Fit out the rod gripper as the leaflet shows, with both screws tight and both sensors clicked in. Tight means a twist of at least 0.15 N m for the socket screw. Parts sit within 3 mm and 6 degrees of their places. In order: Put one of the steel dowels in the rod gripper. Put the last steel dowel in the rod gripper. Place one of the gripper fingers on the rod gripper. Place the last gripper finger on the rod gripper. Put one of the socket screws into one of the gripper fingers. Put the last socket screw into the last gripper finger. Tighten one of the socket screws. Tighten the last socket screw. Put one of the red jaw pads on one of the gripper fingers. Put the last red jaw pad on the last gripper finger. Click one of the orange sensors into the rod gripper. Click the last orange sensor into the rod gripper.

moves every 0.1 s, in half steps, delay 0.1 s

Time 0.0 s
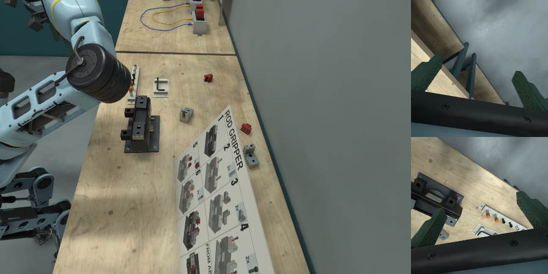C549 R414617420500600501422499563110e454580356 L357630483500600500423500564110e282586494

hold
B501501497
B503503490
B507505479
B511508469
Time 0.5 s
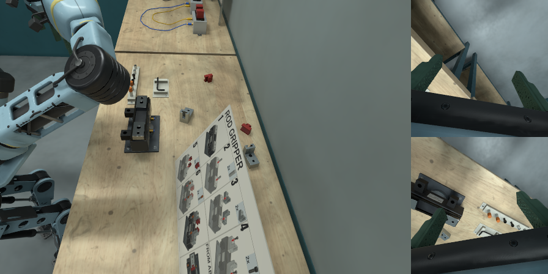C549 R415617419500600501424499565110e454580355 L359630483500600500424500565110e283586495

B514511459
B517513450
B519515442
B522516436
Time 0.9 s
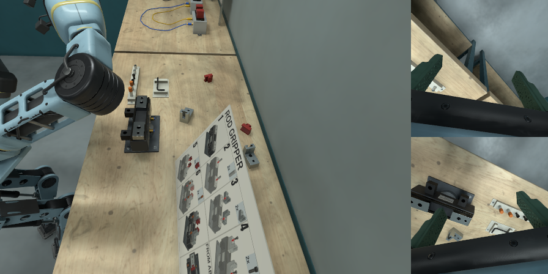C549 R422617415500600501433499574110e452580346 L375630485500600500434500575110e299586506

B524517429
B526518425
B526519422
B527520420
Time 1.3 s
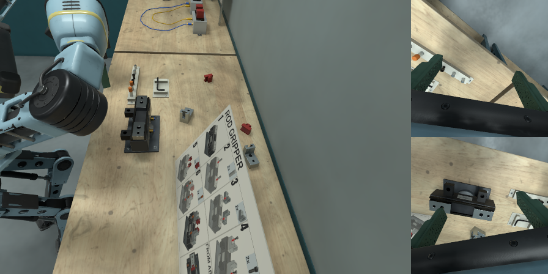C549 R432617405500600501450499587110e447580332 L402630484499600500451500587110e331586520

B528520419
B528520421
B526519424
B524518427
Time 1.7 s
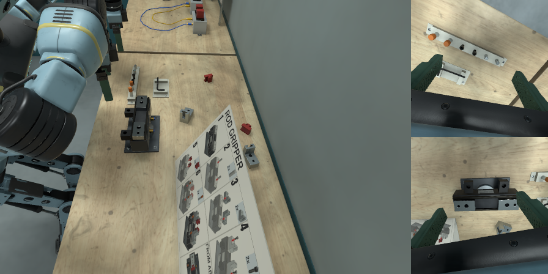C549 R441617393500600501473499596110e438580318 L430630476499600500474500596110e370586528

B523516432
B521515438
B518514446
B515512455
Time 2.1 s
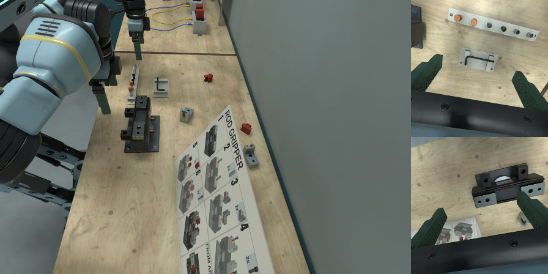C549 R445617380500600501492499600110e427580307 L451630464499600500493500600110e404586527

B512509464
B509507474
B505504484
hold
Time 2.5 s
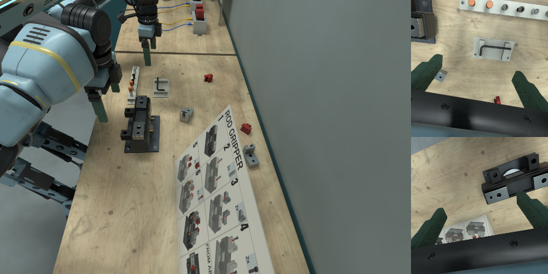C549 R447617374500600501502499600110e420580303 L461630457499600500503500600110e423586524

hold
hold
hold
hold
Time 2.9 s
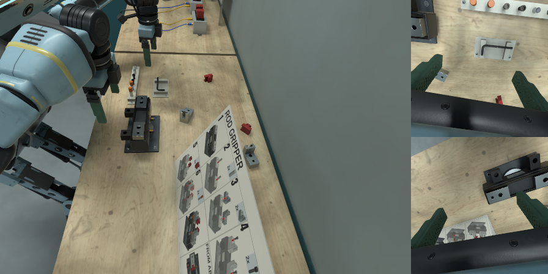C549 R446617373501600501503499600110e420580302 L461630456500600500504500600110e424586523

L485498519500498500460
L467498541500496500460
L448516565500492500460
L433536582500490500460
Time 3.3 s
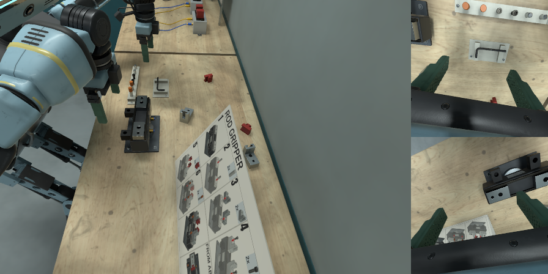C549 R446617373501600501503499600110e420580302 L456630462500600500501500600084e421587527

L430550587500492500460e419548584
L435556583500492500463e417550572
L441562572500492500500
L449568562501492501500
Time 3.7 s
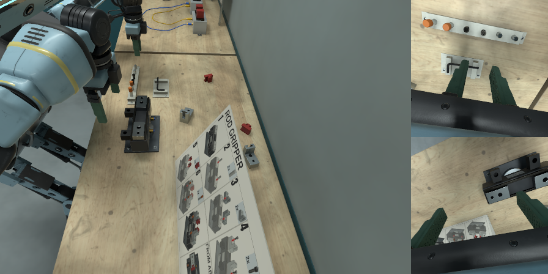C549 R446617374501600501503499600110e420580302 L442641480500600500495500600027e405597544

L462574548501494501500
L474574531501496501500
L486566518500496500500
L495550507
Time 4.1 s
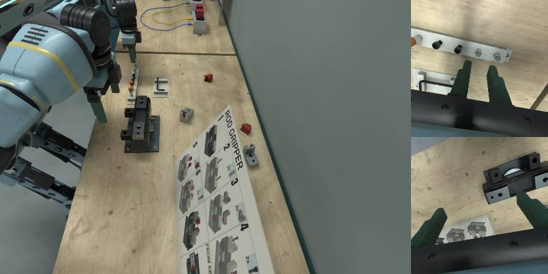C549 R446617374501600501503499600110e420580302 L434657489500600500491500600026e392609552

L499528501
hold
hold
hold
L502520493
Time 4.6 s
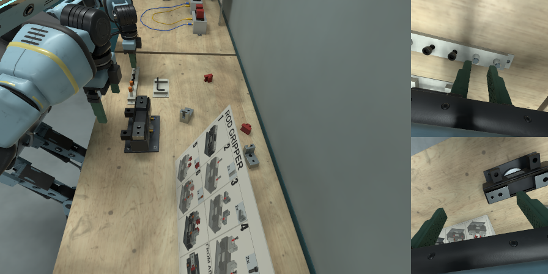C549 R446617374501600501503499600110e420580302 L434662490500600500490500599026e390612553

L502538487
L500542492
L500534497
L500520500
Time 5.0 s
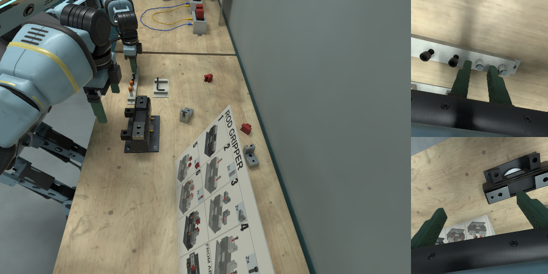C549 R447617374501600501503499600110e420580302 L434668488500600500490500600026e392613553

L500506500
hold
hold
R500500500500500500460 L500500500500500500474
R500500500500500500460
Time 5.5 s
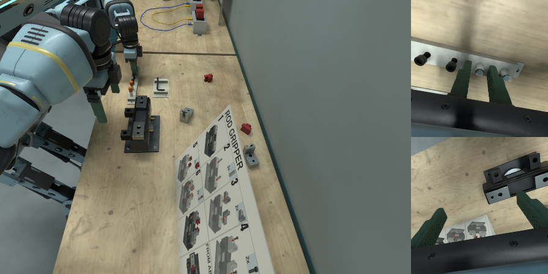C549 R446617374501600501503499600110e420580302 L434670488500600500490500599026e392613553

R500500500500500500460
R500500500500500500460
hold
hold
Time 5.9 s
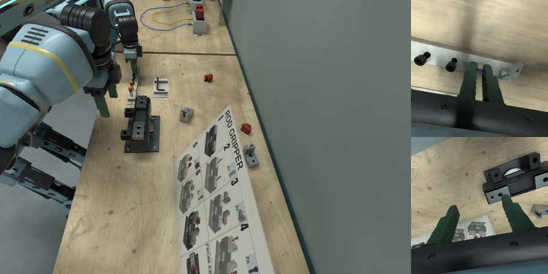C549 R446617374501600501503499600060e420580302 L434670488500600500490500599010e392613553

hold
hold
R499496496500510500500 L500488500
R495488488500526500500 L500468500e497486500
R489486473500546500500 L500448492e509474492
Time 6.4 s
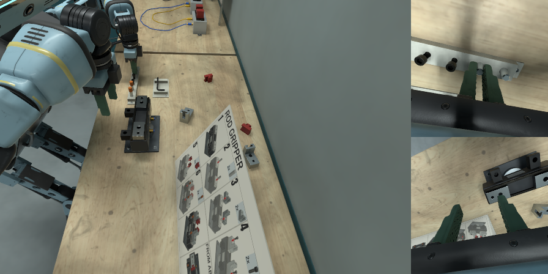C549 R446617373500600500505500600056e419579302 L434670488500600500490500599010e392613553

R481494455500568500500 L504434478500502500500
R476502441500580500500 L512430451501506501500
R474508435500584500500e460520447 L521432419501510501500
R475514434499584501500e460526447 L527444392500510500500
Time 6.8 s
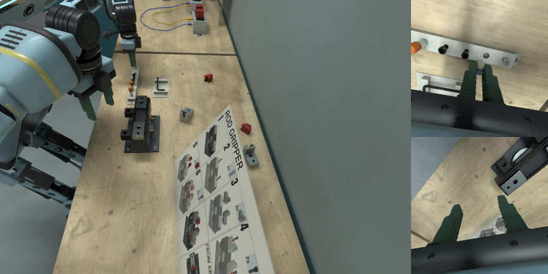C549 R443615365501600500549499587056e412579295 L435657483500600500492500600010e397606550

R475518434500584503500e463538447 L530456381499510499500
R473518438500580500500e459534451 L529466380500510500500
R475518442500576500500e460536455 L529470380499510501500
R477520448499572501500e462534461 L529474377497508500500
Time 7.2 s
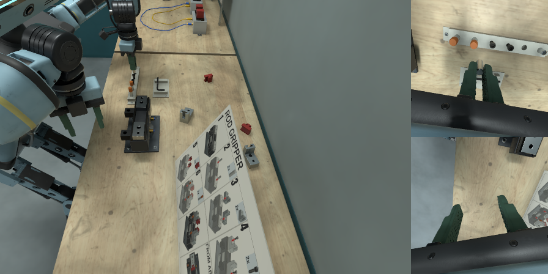C549 R437619350500600500591500542056e404586284 L442646459500600501499499600010e419592532

R481524452499568501500 L530478378499508499500
R485524462500558500500 L530480381499510499500e554472389
R490524474500546500500 L529484383499510499500e544478390
R494518487499530501500 L529484385499508499500e535486390
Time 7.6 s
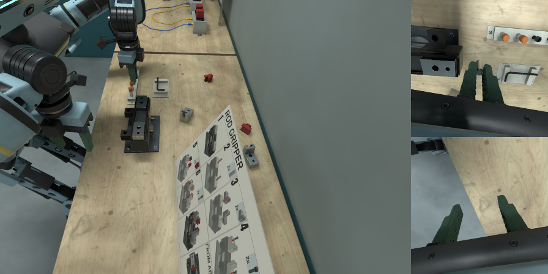C549 R433623340500600500600500493056e396592276 L448641433500600501506499600010e434585508

L530486390499508499500e528492391
R500502500 L529488395497508500500e520496396
R500500500 L526490401499508499500
L525494405500508500500
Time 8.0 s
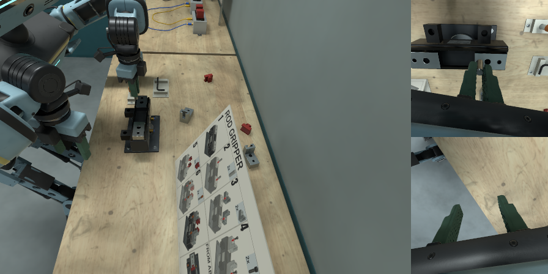C549 R433626338500600500598500480056e394593275 L454638408500600500512500599010e440582484

L525496408500506500500
L521508425499506499500
L514522453
L508522479499502499500
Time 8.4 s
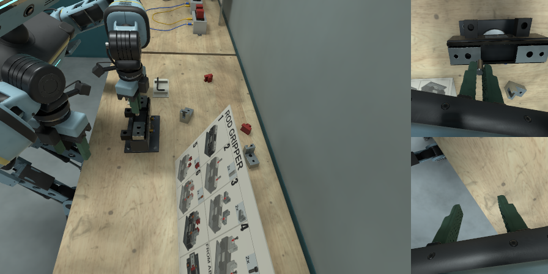C549 R433626338500600500598500480056e394593275 L459638389500600501517500598010e441585464

hold
L503502500
hold
hold
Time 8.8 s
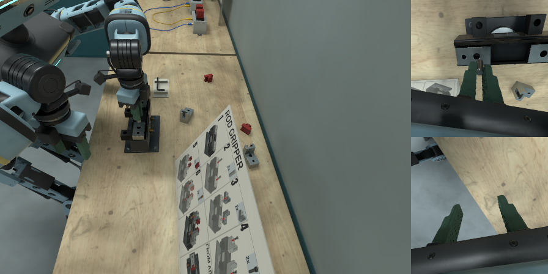C549 R433626338500600500598500480056e394593275 L460641386500600500518500598010e442587461

L499512496
L498524491
L498526491
L500520497500498500500
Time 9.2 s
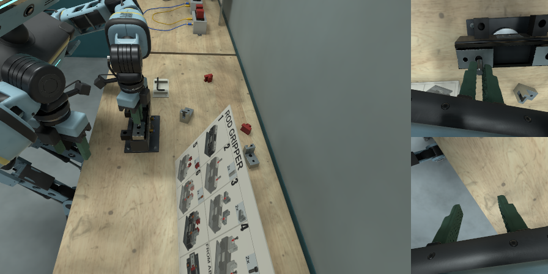C549 R433626338500600500598500480056e394594275 L459644385500600500518500598010e442588460

L500514500499484499500e499494501
L501510501499470499500
L501508501500464500500
L501512501500464500500
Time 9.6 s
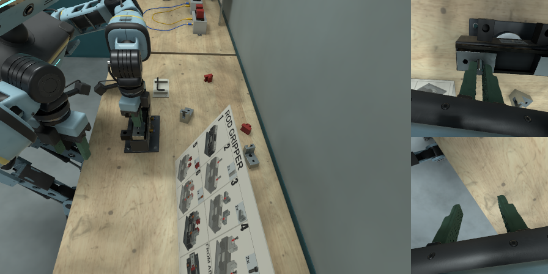C549 R432626338500600500598500480056e394593275 L459647385501600500504500600010e442588460

L500514500500478500500
L500516500500492500500
L501514499
L501510499
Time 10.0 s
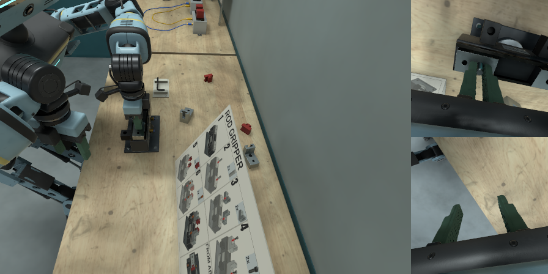C549 R433626338500600500598500480056e394593275 L459650385500600500490500599010e442589460

L501506501
hold
hold
L501506501500500500516
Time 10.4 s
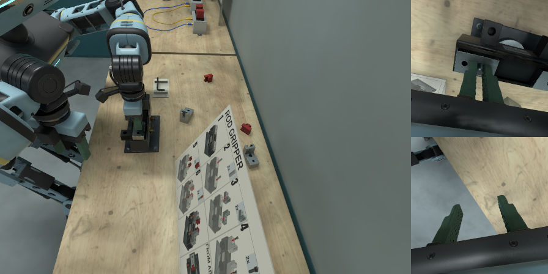C549 R432626338500600500598500480056e394593275 L459651385500600499490501599010e443589460

hold
hold
hold
L499490501
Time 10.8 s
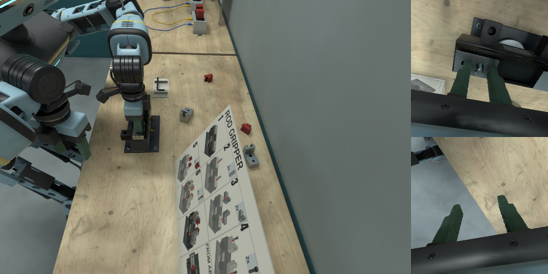C549 R433626338500600500598500480056e394593275 L459651385500600499489501599026e443589460

L498468504
L494450527
L485446564
L478454598e489464599
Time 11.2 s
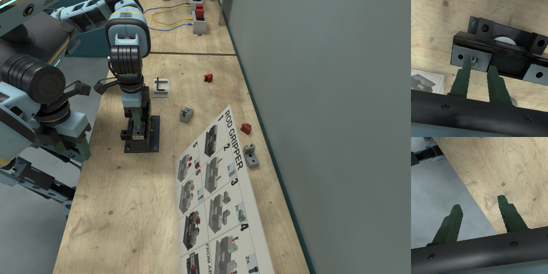C549 R433626338500600500598500480056e394593275 L458644389500600500490501599026e442586463

L473468619e484470617
L471480626e481486625
L469488627e474496626
L469494627e465504623
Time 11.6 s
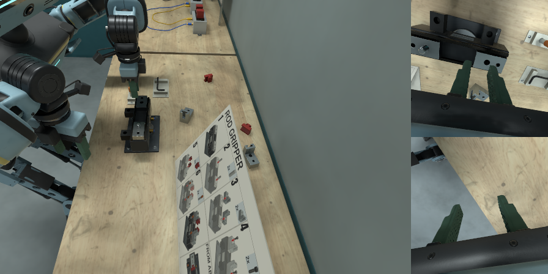C549 R433626338500600500598500480056e394593275 L453637414501600499490501599026e439581487

L471496629e456508621
L471498629e447516618
L469500627e439524614
L471506626e432532607
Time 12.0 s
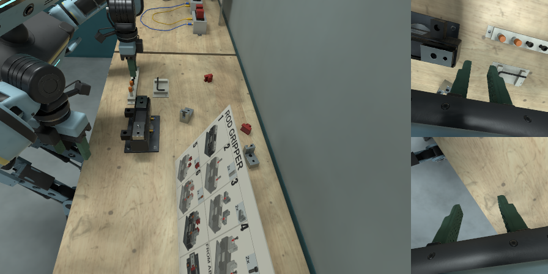C549 R433626338500600500598500480056e394593275 L446636441501600499490501599026e429582514

L472508622e427538598
L473514616e423546591
L474520612e421550579
L476526608503500500500
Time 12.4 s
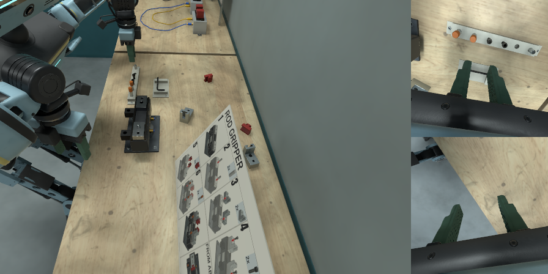C549 R433626338500600500598500480056e394594275 L440639467500600499490501599026e413591536

L478532601
L478542592
L480552583
L485560567501500501500
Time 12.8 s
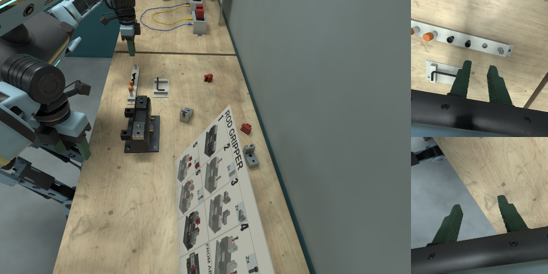C549 R433626338500600500598500480056e394593275 L435646488501600499490501599026e395604550

L490568552
L493572534
L496570517
L498560507
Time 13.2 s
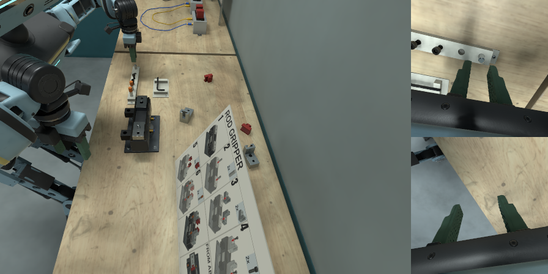C549 R433626338500600500598500480056e394593275 L433661497500600499490501599026e383614555

L500548503
L501532501
L500514500
hold
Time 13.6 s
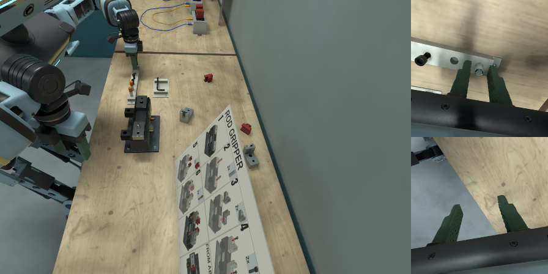C549 R433626338500600500598500480056e394593275 L433670498500600500490500599026e381617556

hold
hold
L500500500500500500474
hold
hold
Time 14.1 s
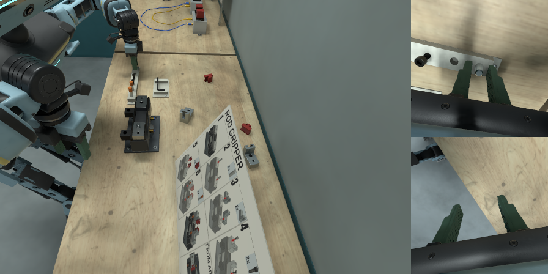C549 R433626338500600500598500480056e394593275 L433670498500600500490500599017e381617556

hold
L500488500
L500468500
L505452485
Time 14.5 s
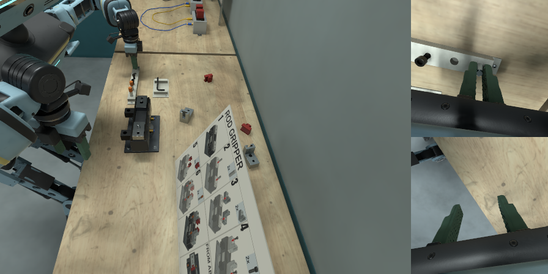C549 R433626338500600500598500480056e394593275 L433669498500600500490500599010e381617556

Re501500501 L512448460500504500500e549464486
L521450427501508501500
L529452401500512500500
L533456384500512500500
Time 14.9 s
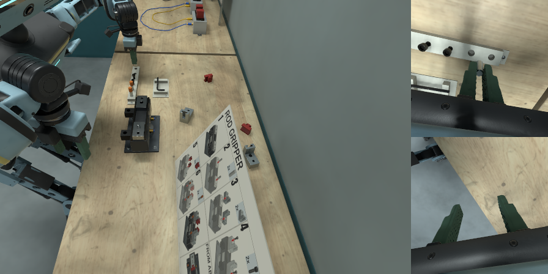C549 R432626338500600500598500480056e394593275 L435659490500600500493500600010e391610553

L533460379500512500500e613432422
L535464377499512499500e602436410
L533464379497512500500e590446406
L533466381497510500500e580458401
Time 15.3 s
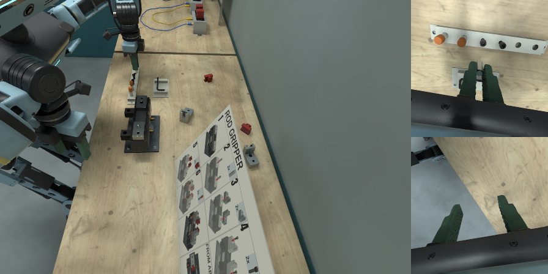C549 R433626338500600500598500480056e394593275 L442650464500600501502499600010e416595536

L533470384499510499500e570464396
L531474388499510499500e559470395
L530474392499510499500e548476400
L529478398499510499500e540484404
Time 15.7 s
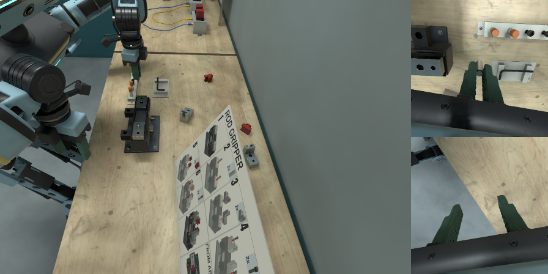C549 R433626338500600500598500480056e394593275 L449643439500600501509499600010e431587514

L528486405499510501500e533490408
L522498423499510501500e524496425
L515516451
L508520476500502497500
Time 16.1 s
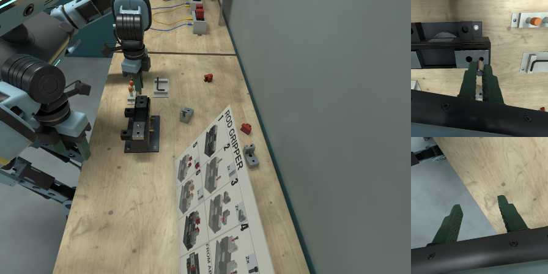C549 R433626338500600500598500480056e394593275 L455640419499600500517500599010e439585494

L503512492499502499500
hold
hold
L500508500
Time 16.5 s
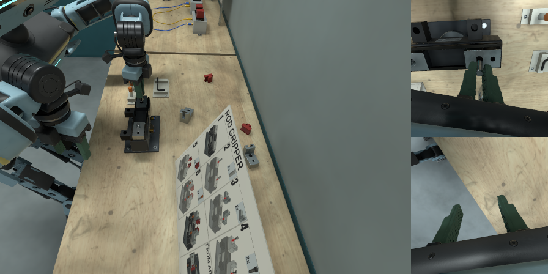C549 R433626338500600500598500480056e394594275 L456643416500600500518500598010e440586491

L497518500501496501500
L497518500501484501500
L500514500500470500500
L500512500500464500500
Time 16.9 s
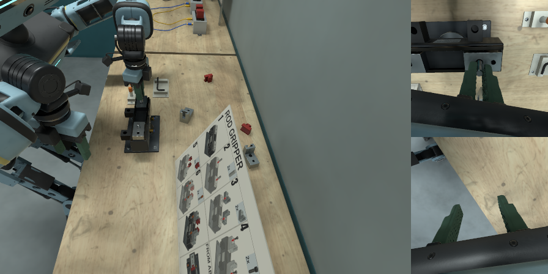C549 R433626338500600500598500480056e394594275 L456646416499600500513500599010e441587491

L500510500500464500500
L500512500500478500500
L500516500
L500516500
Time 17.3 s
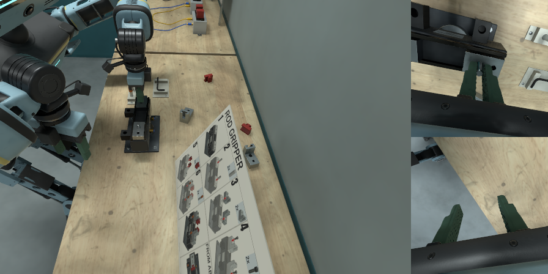C549 R433626338500600500598500480056e394594275 L456648415499600500490500600010e441587491

L500512500
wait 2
L500506500500500500500
hold
L500506500500500500540
